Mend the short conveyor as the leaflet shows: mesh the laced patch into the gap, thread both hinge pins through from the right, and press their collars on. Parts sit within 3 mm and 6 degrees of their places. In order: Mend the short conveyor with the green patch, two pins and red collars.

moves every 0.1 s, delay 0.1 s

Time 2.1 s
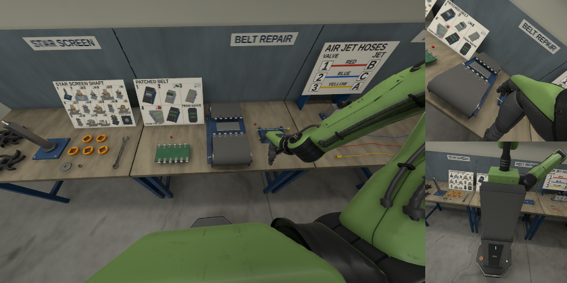C557 R557632326500600500493500600096t515488623i521606624m504606625r487607622e595520298 E496556

hold
B500500502
B500500508
B500500516
B500500524
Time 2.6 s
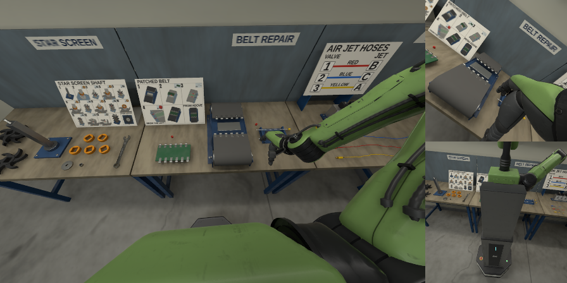C557 R557632326500600500493500600096t515488623i521606624m504606625r487607622e596521297 E495556

R499500501 B500500531
B500500538
B500500545
R499500500 B500500551
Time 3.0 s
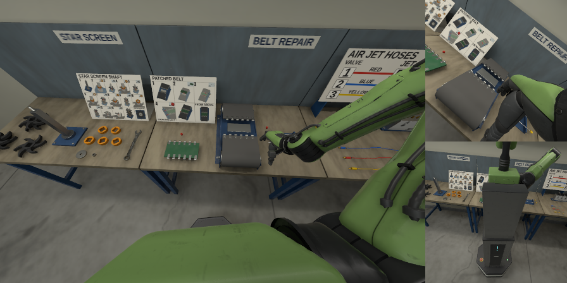C557 R557632326500600500493500600096t515488623i521606624m504606625r487607622e596520296 E496556

B500500557
B500500562
R499499500 B500500568
B500500572
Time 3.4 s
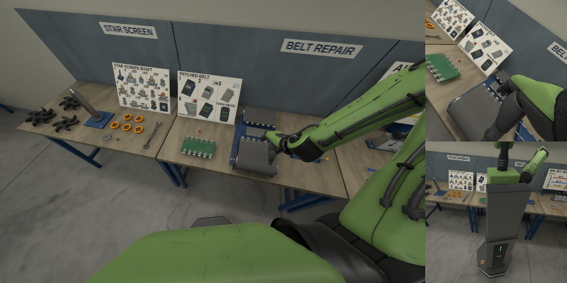C557 R557632326500600500493500600096t515488623i521606624m504606625r487607622e595520298 E496556

B500500576
R499500500 B500500579
B500500580
B500500583
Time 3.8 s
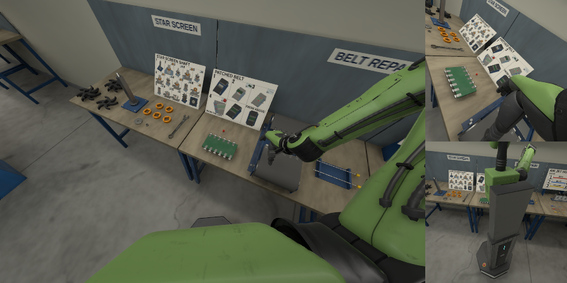C557 R557632326500600500493500600096t515488623i521606624m504606625r487607622e597520296 E496556

B500500584
B500500584
B500500583
B500500582
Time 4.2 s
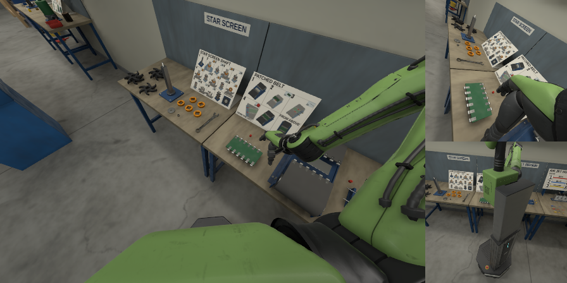C557 R557632326500600500493500600096t515488623i521606624m504606625r487607622e597520296 E496556

B500500580
B500500577
B500500574
B500500569
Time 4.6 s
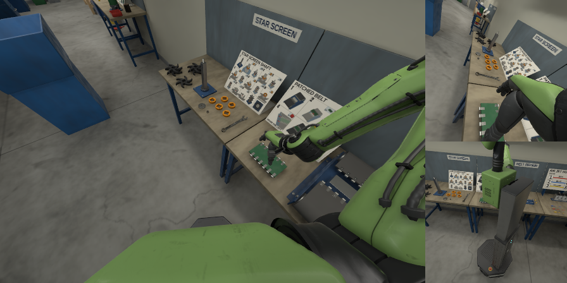C557 R557632326500600500493500600096t515488623i521606624m504606625r487607622e596520296 E496556

B500500565
B500500559
B500500553
B500500547
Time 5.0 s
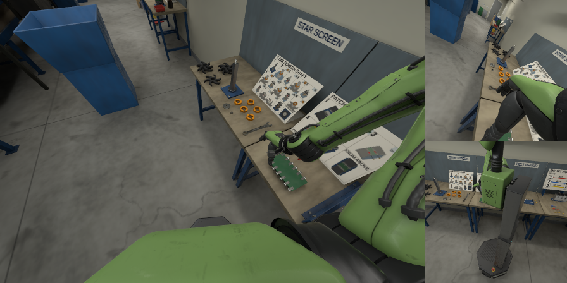C557 R557632326500600500493500600096t515488623i521606624m504606625r487607622e596520297 E496556

R501500499 B500500541
B500500534
B500500526
B500500518
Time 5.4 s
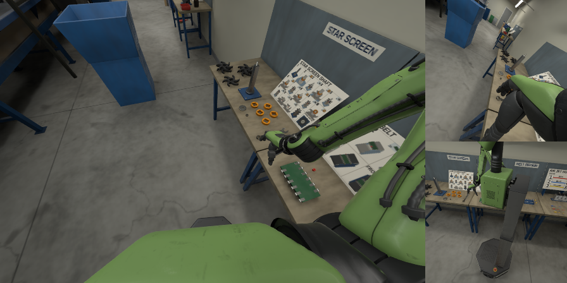C557 R557633326500600500493500600096t515488623i521606624m504606625r487607622e595520298 E496556

B500500511
R501500500 B501500504
B507500500
B518500499
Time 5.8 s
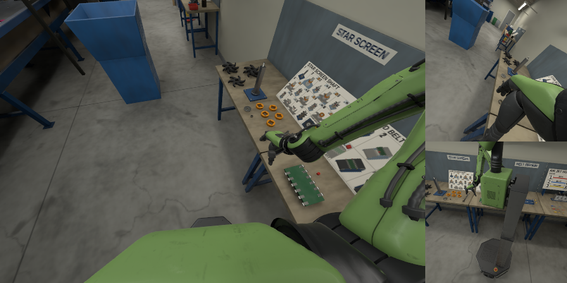C557 R557632327500600500493500600096t515488623i521606624m504606625r487607622e595521299 E496556

B529500499
B539500499
B548500500
B555500500
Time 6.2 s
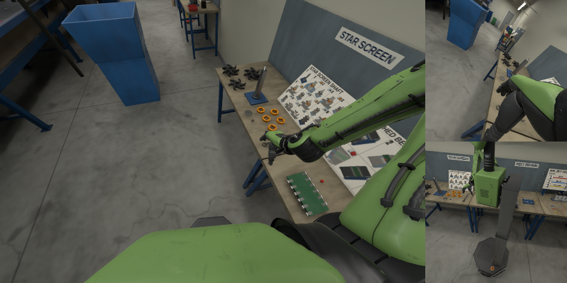C557 R557632327500600500493500600096t515488623i521606624m504606625r487607622e596521298 E496556

B560500499
B565500499
B567500499
B567500500
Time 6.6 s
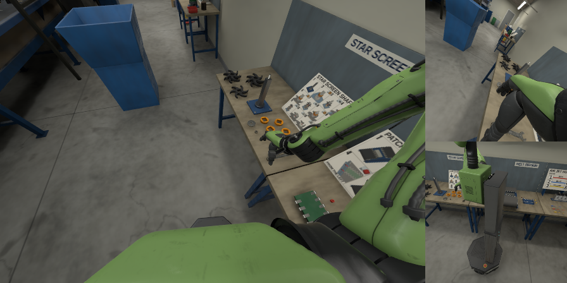C557 R557632326500600500493500600096t515488623i521606624m504606625r487607622e595521298 E496556

B564500500
B560500500
B554500499
B547500499
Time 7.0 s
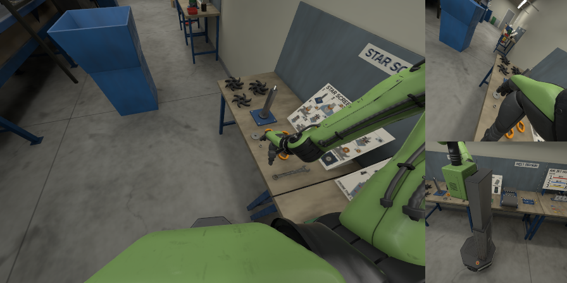C557 R557633326500600500493500600096t515488623i521606624m504606625r487607622e596520295 E496556

R500499498 B538500500
B528500500
B517500500
B507500499
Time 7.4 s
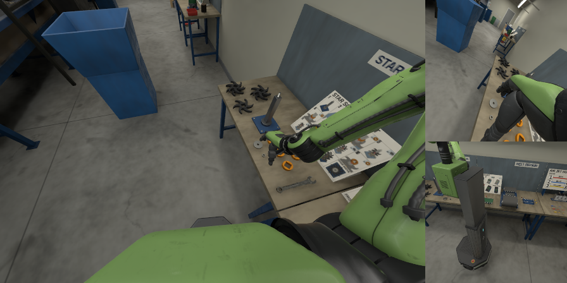C557 R557633326500600500493500600096t515488623i521606624m504606625r487607622e596520297 E496556

B501500494
B499500485
B499500474
B500500463
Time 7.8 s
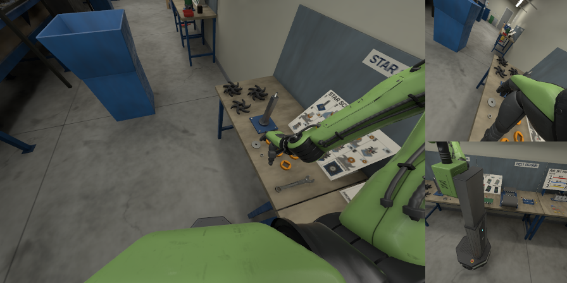C557 R557632326500600500493500600096t515488623i521606624m504606625r487607622e596521298 E496556

R501500500 B500500454
B500500446
B500500438
B500500431
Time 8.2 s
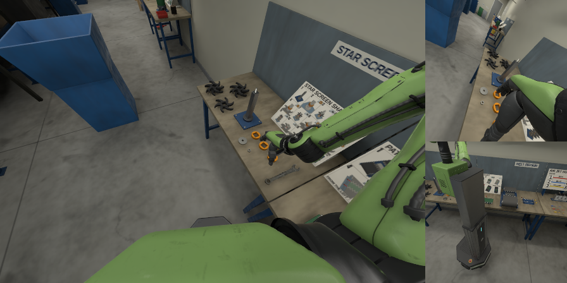C557 R557633326500600500493500600096t515488623i521606624m504606625r487607622e594521300 E496556

B500500427
R500500500 B500500424
B500500421
B500500421
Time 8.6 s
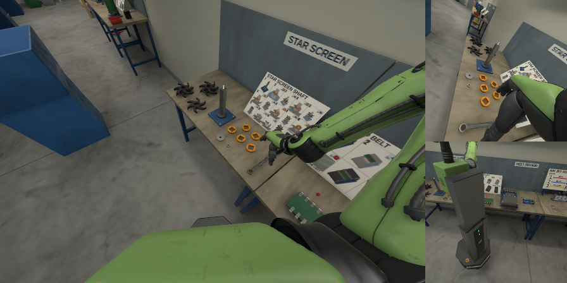C557 R557633326500600500493500600096t515488623i521606624m504606625r487607622e596521297 E496556

R500500499 B500500420
B500500421
B500500425
B500500430
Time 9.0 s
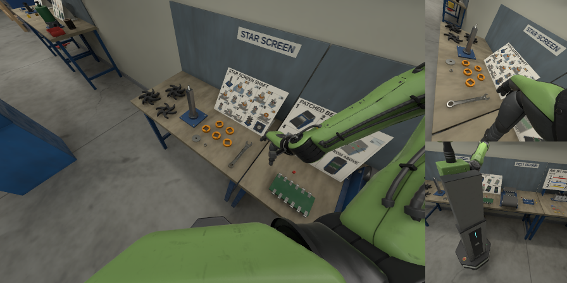C557 R557633326500600500493500600096t515488623i521606624m504606625r487607622e594521300 E496556

B500500436
B500500443
B500500451
R499500501 B500500460
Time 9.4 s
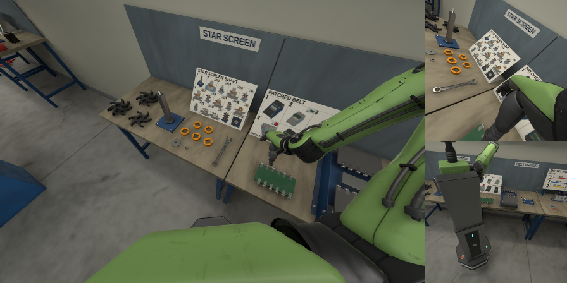C557 R557633326500600500493500600096t515488623i521606624m504606625r487607622e595521299 E495556

B500500470
B500500480
B500500490
R498499501
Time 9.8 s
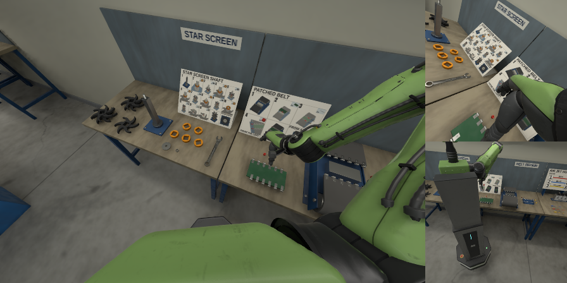C557 R557633326500600500493500600096t515488623i521606624m504606625r487607622e596521298 E495556

hold
R499500500
hold
hold
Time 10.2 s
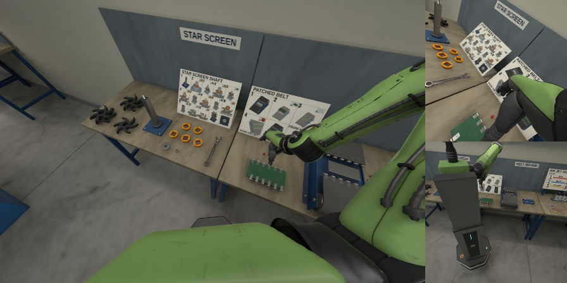C557 R557632326500600500493500600096t515488623i521606624m504606625r487607622e595520298 E496556

hold
E489500
E464500
E430500
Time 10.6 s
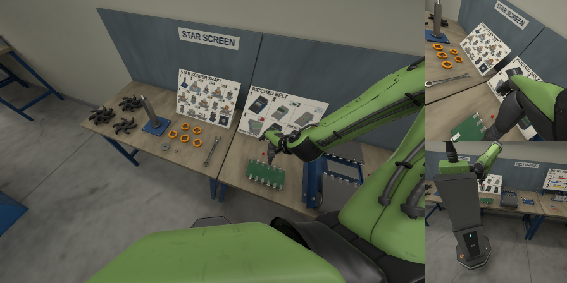C557 R555633328500600500490500600096t515488623i521606624m504606625r487607622e594520300 E494556

E398500
E376500
E368500
E376499
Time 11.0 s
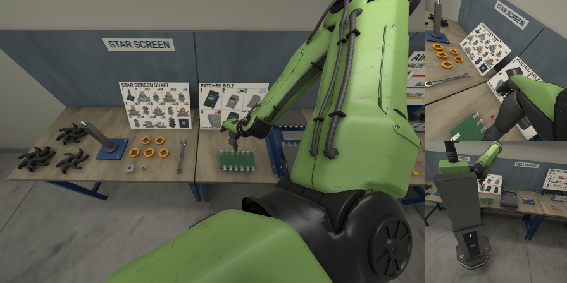C557 R510633342500600500450500586096t515488623i521606624m504606625r487607622e557520334 E469556

E398499
E433500
hold
hold
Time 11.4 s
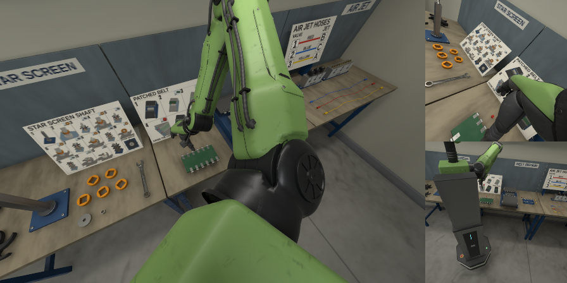C557 R464633337500600500419500558096t515488623i521606624m504606625r487607622e511521348 E446556

hold
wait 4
Rt500498500i500503499m500501500
Rt500491496i500510495m500506497r500503499
Rt499485492i500518489m500513492r500510495
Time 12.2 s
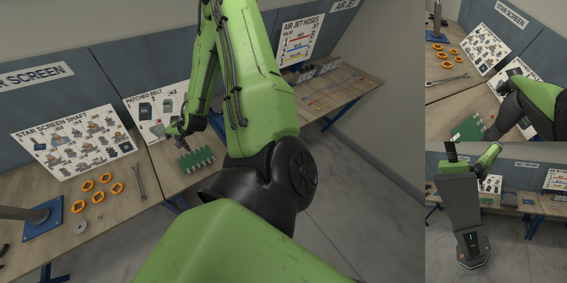C557 R461633336500600500417500556096t515487623i521606624m504606625r487607622e507520349 E444556

Rt501481487i500519487m500520486r500516490
Rt500484487i500516486m500514489r500516488
Rt502491491i500508491m500511491
Rt500496496i500504495r500508493
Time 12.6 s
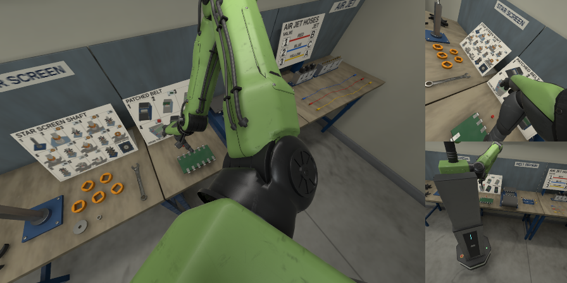C557 R461633336500600500417500556096t515467610i521626612m504625613r487622612e507520349 E444556

Rr500505495
Rt499501501i500498502m500498502r500499501
R502502501500502500500t500505505i500495505m500495505r500495504
R505505504500504500500i500495505m500495505
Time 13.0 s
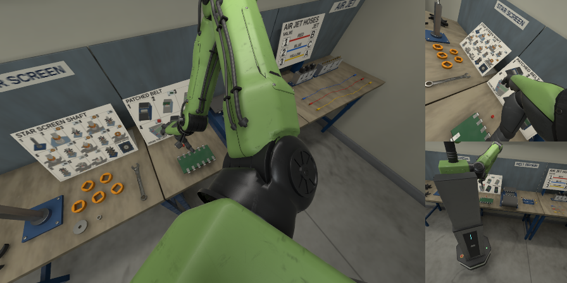C557 R461633336500600500417500556096t515464607i521629608m504629610r487628607e507521349 E444556

R509510507499507501500t500504504i500493505m500494504r500495504
R513514509499510501500t500503502m500495503
R515516510499511500500t500503502
R515516510499512500500t500503502m500499501
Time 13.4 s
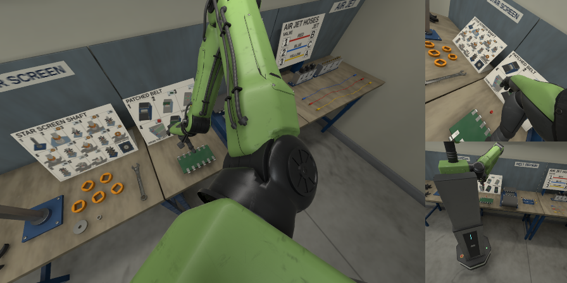C557 R465636339499600499423500564096t515469612i521621614m504623615r487623611e511525351 E444556

R515515511499512500500t500501500i500498501m500499500
R515515510499511500500t500498498i500500501m501500500
R514513509499510500500t500501500i500499500m500499500
R511509507499508501500t500507504i500496501m500498501
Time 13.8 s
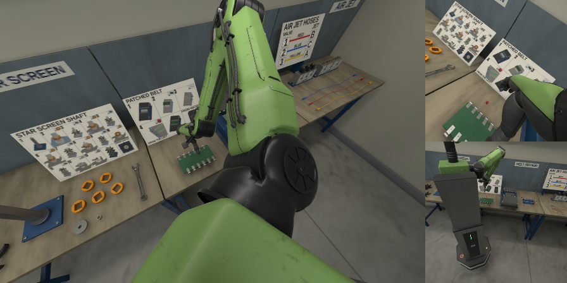C557 R473644344498600497437501578096t515470612i521620615m504621616r487622612e515533353 E444556

R508507504500506500500t500514508i500493503m500496502
R506505503500504500500t500516508i500492504m500495502
R503503502
Rt500489494i500508496m500504498
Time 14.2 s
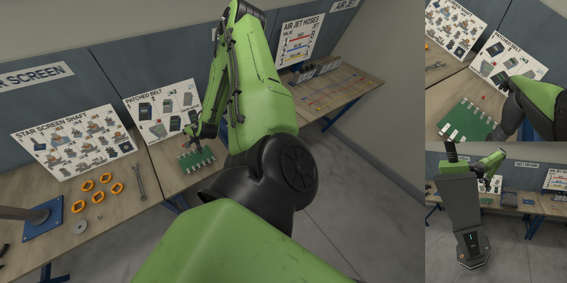C557 R476646346497600497443501583096t515483620i521613618m504617617r487622612e517535354 E444556

Ri500510496
hold
Ri500502499
R499502499m500501500e497502500
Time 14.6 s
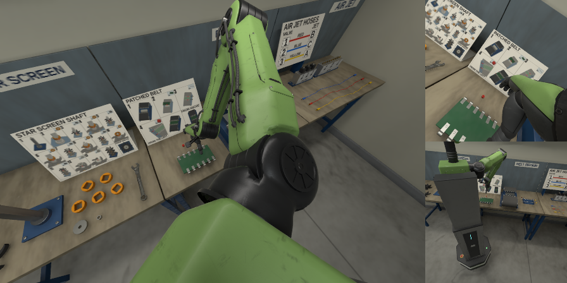C557 R476647346497600496444501583096t515474614i521621615m504621616r487622612e518535354 E444556

R500508500e498507500
R500515500e499515500
R500521500e497520500
R500526499e491522500
